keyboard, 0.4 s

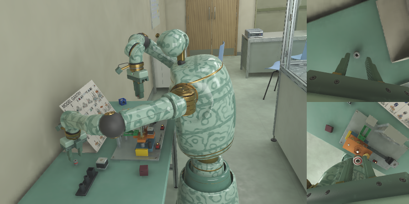R -97 411 1126, 0 100 -1, -60 1 80, 25. L -421 660 1026, -15 98 14, 66 -1 75, 41. Base. Camera 704, -3 37 93, 100 8 0

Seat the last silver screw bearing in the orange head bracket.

R> f3 x8
